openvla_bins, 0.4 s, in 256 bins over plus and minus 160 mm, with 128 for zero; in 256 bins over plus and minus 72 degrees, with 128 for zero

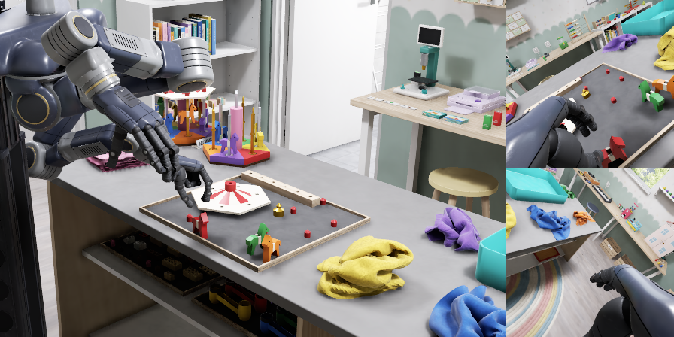R -184 -4 1223, -1 94 35, 93 13 -34, 96, tips 15 -12 123, 21 106 124, 4 106 125, -13 107 122, -28 104 102. L -138 77 1825, 26 94 22, -84 33 -44, 27, tips 15 -25 125, 23 -68 126, 6 -67 125, -10 -40 66, -22 -39 60. Base. Camera 816, 2 -94 -35

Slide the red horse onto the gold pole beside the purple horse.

128 128 128 128 128 128 255 128 128 128 128 128 128 128 128 128 128 128 128 128 128 128 128 146 134 128 128 128 72 128 128 128 128 128 128 128 128 128 128 128 128 128 128 128 128 128 128
